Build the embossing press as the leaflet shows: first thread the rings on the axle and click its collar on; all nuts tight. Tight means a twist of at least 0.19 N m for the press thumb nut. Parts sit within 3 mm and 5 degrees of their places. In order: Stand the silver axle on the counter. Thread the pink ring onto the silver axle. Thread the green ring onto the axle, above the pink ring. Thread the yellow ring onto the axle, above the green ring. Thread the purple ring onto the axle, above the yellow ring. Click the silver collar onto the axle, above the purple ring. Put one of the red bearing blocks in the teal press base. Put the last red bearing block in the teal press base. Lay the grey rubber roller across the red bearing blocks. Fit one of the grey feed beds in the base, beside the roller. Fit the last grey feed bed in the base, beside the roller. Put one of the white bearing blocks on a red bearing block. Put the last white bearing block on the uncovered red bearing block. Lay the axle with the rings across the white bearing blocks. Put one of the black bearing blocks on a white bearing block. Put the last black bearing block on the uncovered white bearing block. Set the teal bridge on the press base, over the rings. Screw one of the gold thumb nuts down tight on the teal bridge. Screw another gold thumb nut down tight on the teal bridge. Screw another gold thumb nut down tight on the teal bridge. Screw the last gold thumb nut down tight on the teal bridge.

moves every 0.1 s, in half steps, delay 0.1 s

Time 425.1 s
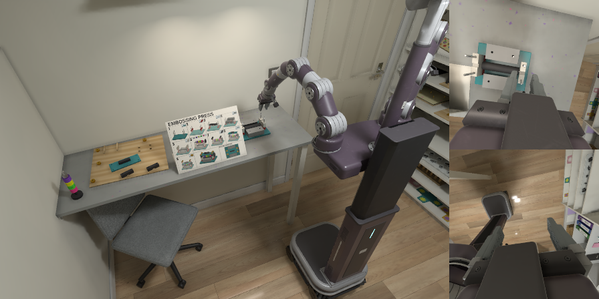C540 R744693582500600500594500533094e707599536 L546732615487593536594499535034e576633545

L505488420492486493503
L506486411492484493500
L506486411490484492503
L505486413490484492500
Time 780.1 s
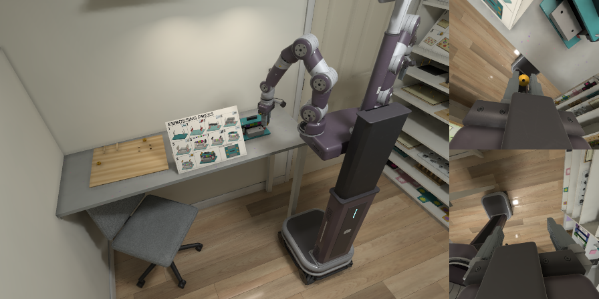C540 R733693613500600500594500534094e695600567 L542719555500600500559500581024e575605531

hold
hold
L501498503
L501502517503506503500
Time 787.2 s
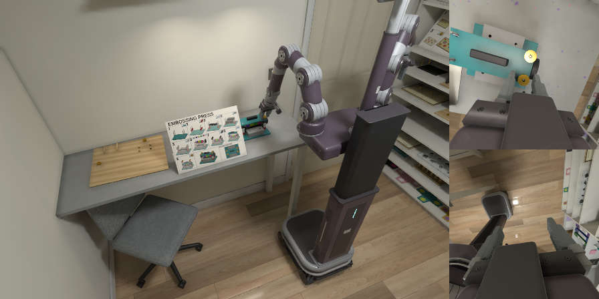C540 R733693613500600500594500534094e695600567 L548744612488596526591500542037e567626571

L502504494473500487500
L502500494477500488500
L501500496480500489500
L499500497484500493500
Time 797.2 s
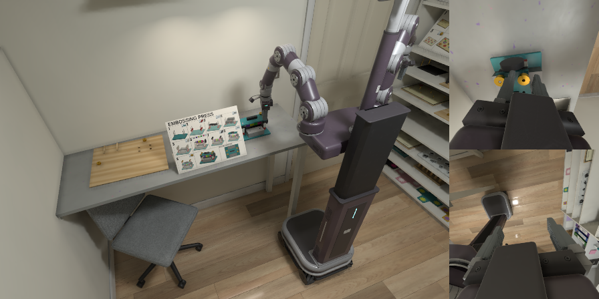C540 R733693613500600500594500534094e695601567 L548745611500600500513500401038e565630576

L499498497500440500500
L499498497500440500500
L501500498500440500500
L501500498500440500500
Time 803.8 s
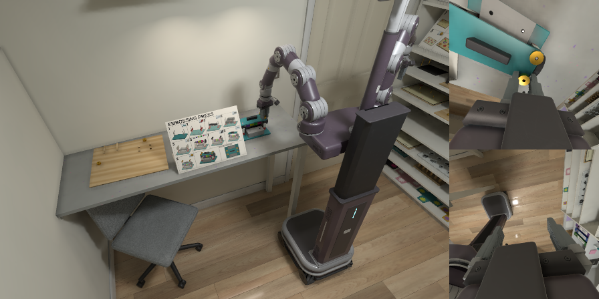C540 R733693613501600500594500534094e695601567 L548745611500600500590500544024e565630576

L499498497500578500500
L499498497500578500500
L501498498500578500500
L501498498500578500500
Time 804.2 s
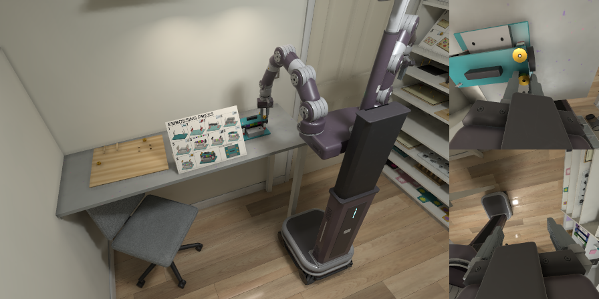C540 R733693613500600500594500534094e695601567 L548745611501600500599499486024e565630576

L501498498502578501500
L501498498502576501500
L499498497500576500500
L499498497499578502500
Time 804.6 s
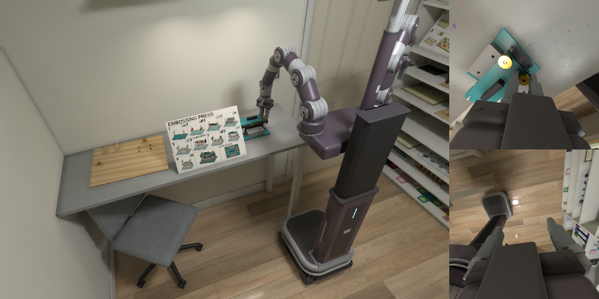C540 R733693613500600500594500534094e695601567 L548746611501600500574500433024e565630576

L499498497499578502500
L501498498500578500500
L501498498502578501500
L499498497502578501500
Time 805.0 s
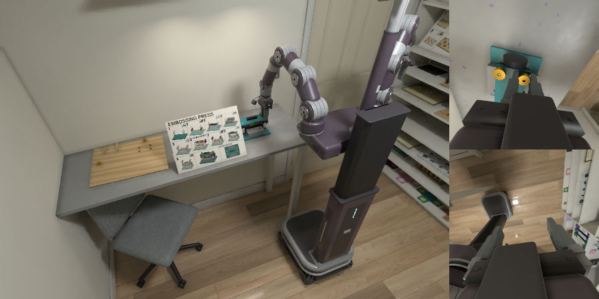C540 R733693613500600500594500534094e695601567 L548746611500600500523500403024e565630576

L499498497500578500500
L499498497500578500497
L501498498500578500500
L501498498500566500500
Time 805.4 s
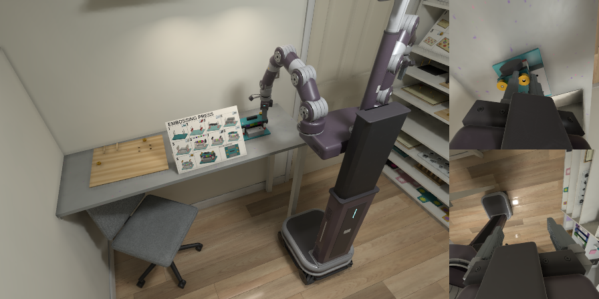C540 R733693613500600500594500534094e695601567 L548746611500600500464500407024e565631576

L501498498500538500497
hold
hold
hold
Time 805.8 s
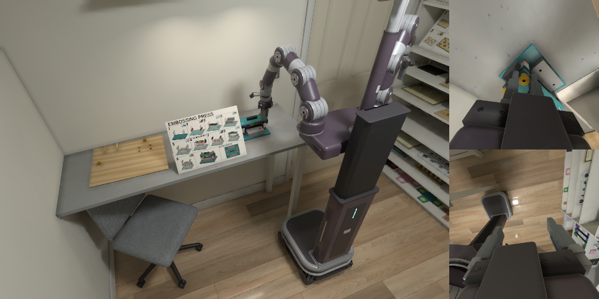C540 R733693613500600500594500534094e695601567 L548746611500600500443500418024e565631576

hold
L501498498500500500514
hold
hold
hold
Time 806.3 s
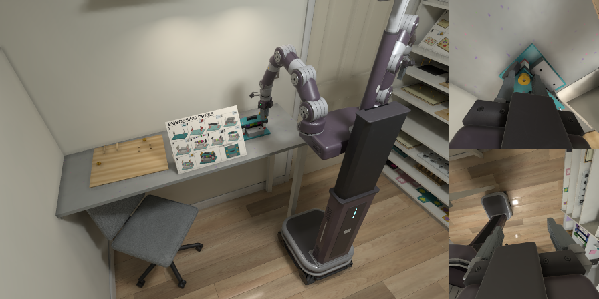C540 R733693613500600500594500534094e695601567 L548745611500600500443500418038e565631576

hold
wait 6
L499498497500492500500
L499498497500470500500
L499500497500448500500
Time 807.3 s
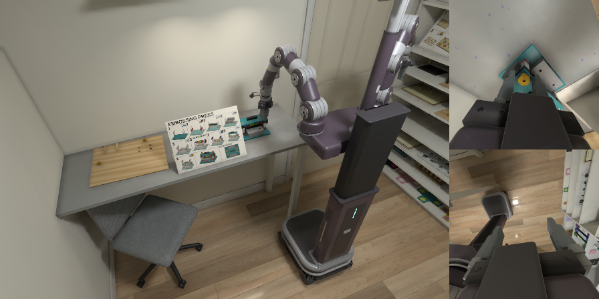C540 R733693613500600500594500534094e695601567 L548745611500600500447500415038e565631576

L499500497500440500500
L501498498500440500500
L501498498500440500500
L501498496500440500500
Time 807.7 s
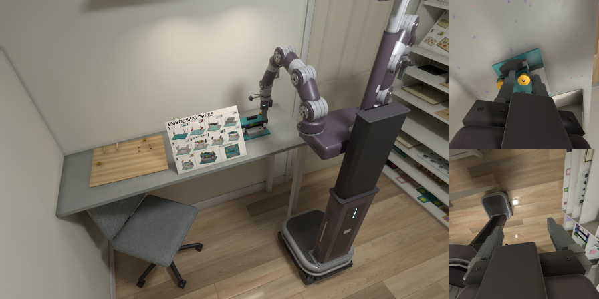C540 R733693613500600500594500534094e695601567 L548746611500600499490499401038e565631576

L499498496500440500500
L499498497500440500500
L499498497500440500500
L501500498500440500500
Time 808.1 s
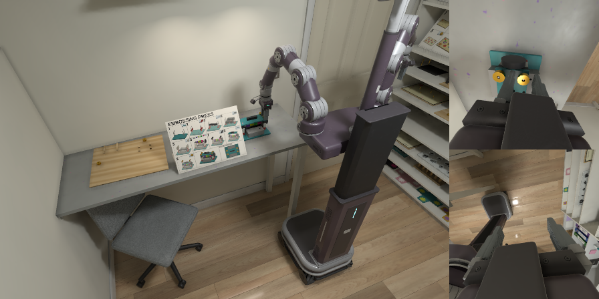C540 R733693613500600500594500534094e695601567 L548745611500600499536499407038e565631575

L501500498500440500500
L501498498500440500500
L498498499502440501500
L498498499500440500500
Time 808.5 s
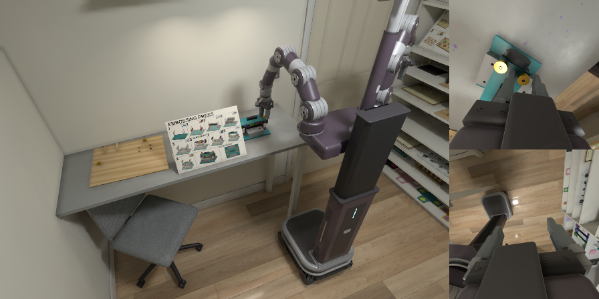C540 R733693613500600500594500534094e695601567 L548746611500600500574500433038e565631575

L499498497500440500500
L501498498500442500500
L501498496500440500500
L501500496500440500500
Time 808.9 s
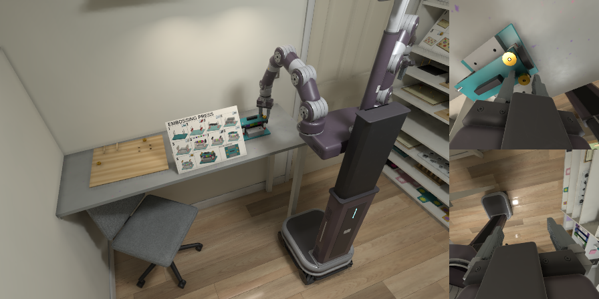C540 R733693613500600500594500534094e695601567 L548745611500600500596500473038e565631575

L499500497501440498500
L499498497501440498500
L499498497500440500500
L501498498500440500500
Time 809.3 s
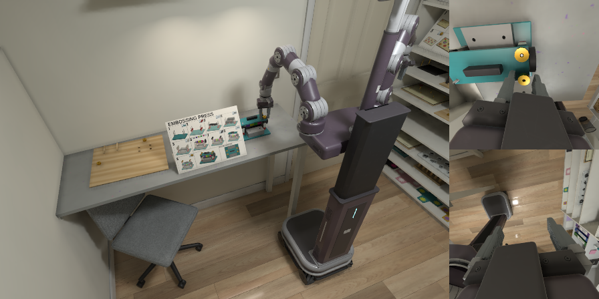C540 R733693613500600500594500534094e695601567 L548746611501600500598499519038e565631575

L500498500500440500500
L501498498500440500500
L501498498500442500500
L499498497500440500500
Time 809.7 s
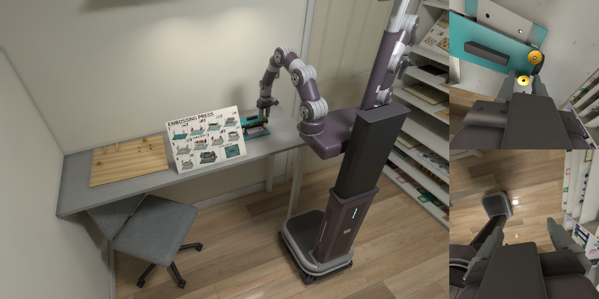C540 R733693613500600500594500534094e695601567 L548745611500600500579500561038e565631575

L499500497502448501500
L501500498502470501500
hold
hold
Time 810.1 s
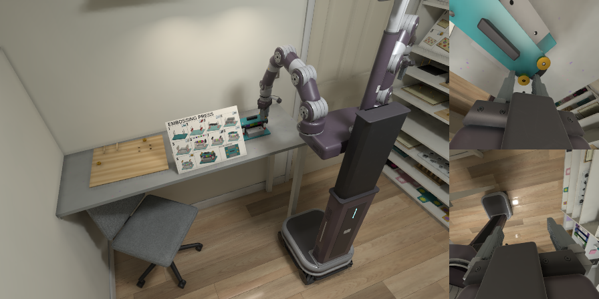C540 R733693613500600500594500534094e695601567 L548746611500600501557499582038e565631575

hold
L499498497
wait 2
L499498496500500500497
hold
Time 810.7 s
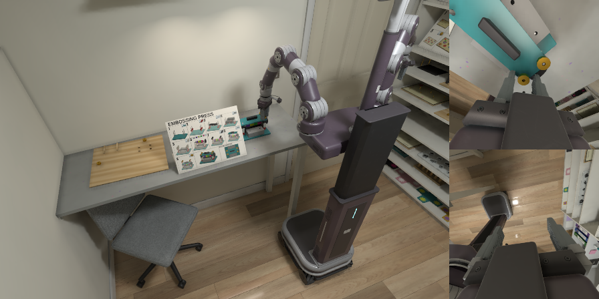C540 R733693613500600500594500534094e695601567 L548746611500600501557499582037e565630575

L501498498500500500497
hold
L501498498500500500497
hold
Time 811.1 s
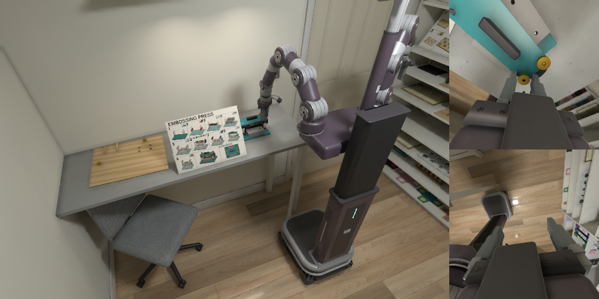C540 R733693613500600500594500534094e695601567 L548745611500600501557500582029e565630575

L499500497500500500497
hold
L499498497500500500497
hold
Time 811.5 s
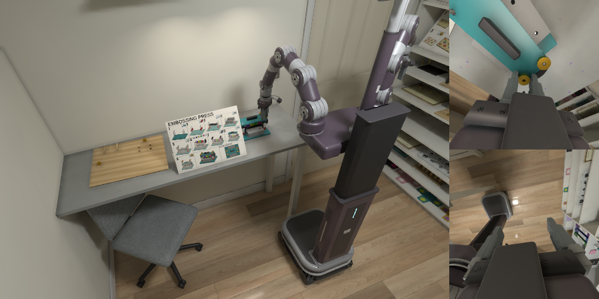C540 R733693613500600500594500534094e695601567 L548746611500600500557500582024e565631575

L501498498500500500497
hold
L501498498500500500497
L501498498500500500497
L501498498500500500497
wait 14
L501498498500510500500
L501498498500540500500
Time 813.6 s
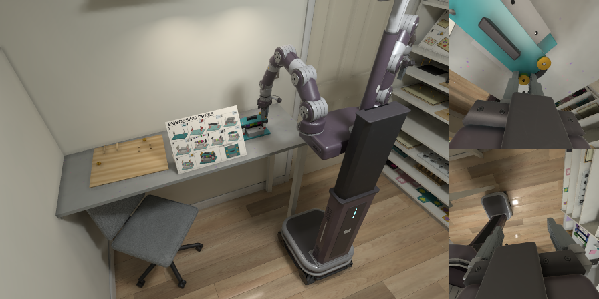C540 R733693613501600500594500534094e695601567 L548746611500600500558500581024e565631575

L501498498500566500500
L501498498500578500500
L499498497500578500500
L499498497500578500500
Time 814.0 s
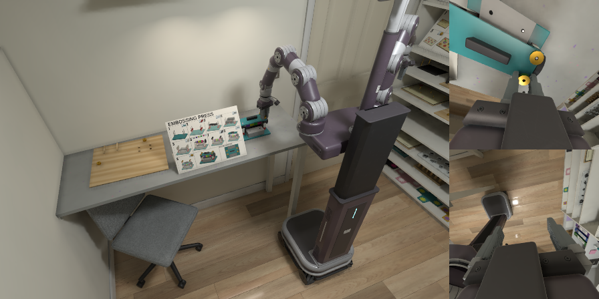C540 R733693613501600500594500534094e695601567 L548746611500600500590500544024e565631575

L501498498500578500500
L501498498500578500500
L501498498500578500500
L499498497500576500500
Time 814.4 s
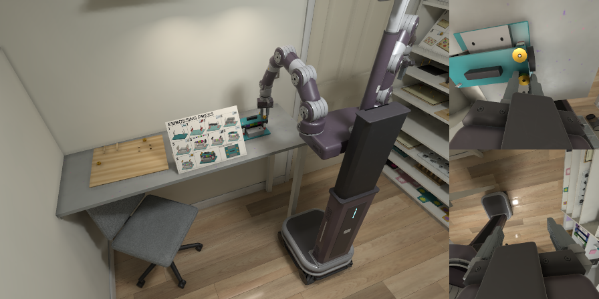C540 R733693613501600500594500534094e695601567 L548746611500600500599500485024e565631575

L499498497502578501497
L499498497502578501500
L499498497500578500500
L499498497500578500500
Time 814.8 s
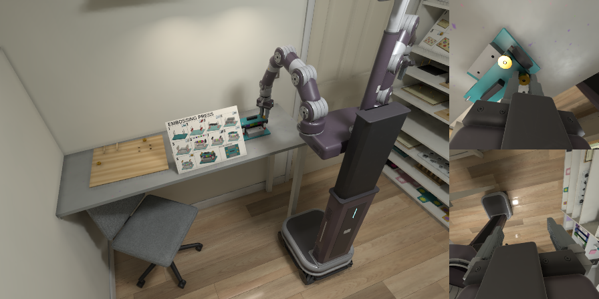C540 R733693613500600500594500534094e695601567 L548746611500600500574500432024e565631575

L501498498500578500500
L501498498500576500497
L501498498500578500500
L499498496502578501500
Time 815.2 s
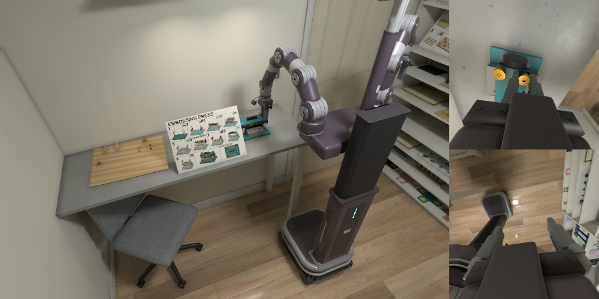C540 R733693613500600500594500534094e695601567 L548746611501600499523499403024e565631575

L499498497502578501500
L501498498500578500500
L501498496500578500497
L501498498500568500500
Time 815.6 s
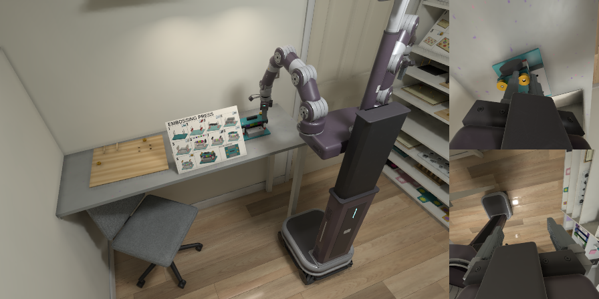C540 R733693613500600500594500534094e695601567 L548746611500600500464500407024e565631575

L499498497500538500497
L499498497500510500497
L501498498500500500497
L501498498502500501497
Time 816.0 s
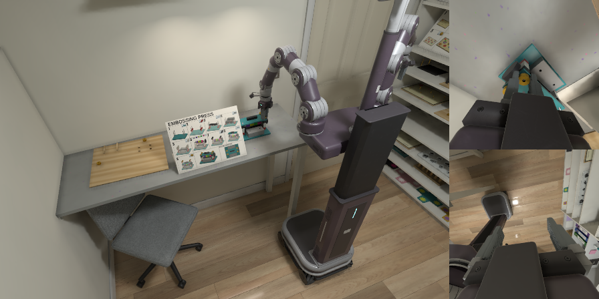C540 R733693613500600500594500534094e695601567 L548746611500600499442500418023e565631575

L501498498502500501497
hold
L501498498500500500515
hold
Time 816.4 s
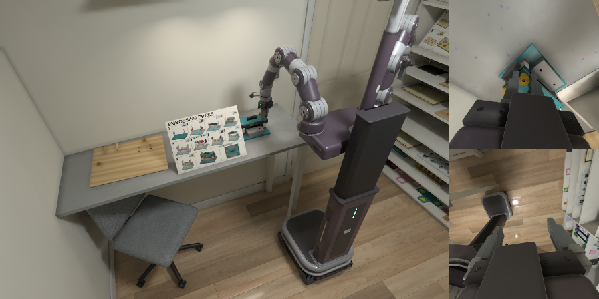C540 R733693613500600500594500534094e695601567 L548746611500600500442500418024e565631575

hold
hold
hold
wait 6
L499498497500492500500
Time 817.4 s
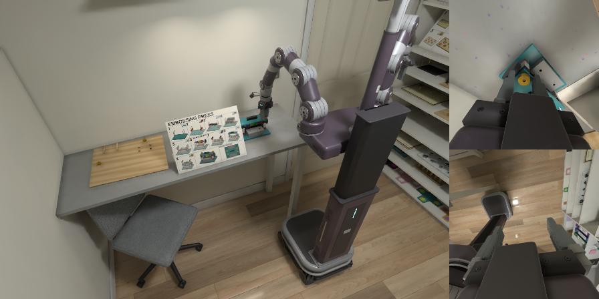C540 R733693613500600500594500534094e695601567 L548746611500600500442500418038e565631575

L499498497500470500500
L499500497500448500500
L501500498500440500500
L501498498500440500500
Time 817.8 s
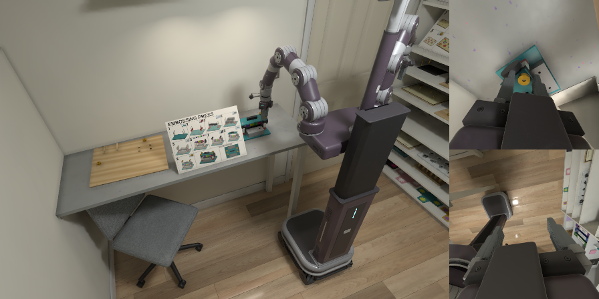C540 R733693613500600500594500534094e695601567 L548746611500600500467500406038e565631575

L499498497500440500500
L499498497500440500500
L501498498500440500500
L501498498500440500500
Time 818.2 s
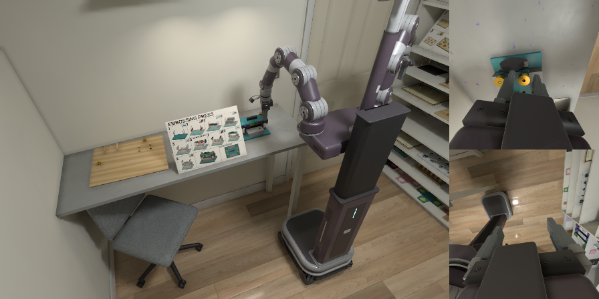C540 R733693613500600500594500534094e695601567 L548746611500600500513500401038e565631575

L501498498500440500500
L499498497500440500500
L499498497500440500500
L501500498502440501500
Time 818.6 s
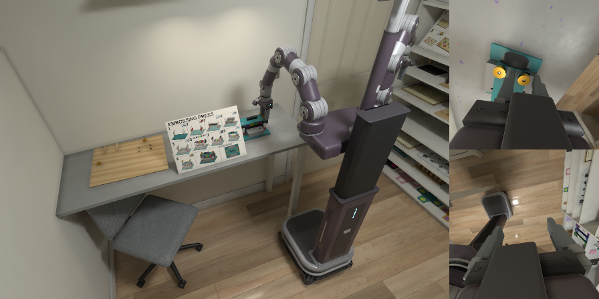C540 R733693613500600500594500534094e695601567 L548746611500600500556500417038e565631575

L501500498502440501500
L499498496500440500500
L499498496500440500500
L501498498501440498500
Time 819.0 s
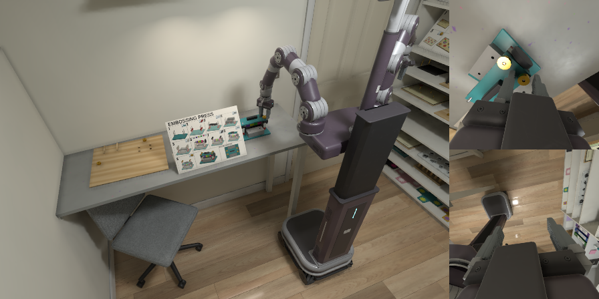C540 R733693613500600500594500534094e695601567 L548746611500600500587500451038e565631575

L501498498501440498500
L499498497500440500500
L499500497500440500500
L500500500500440500500
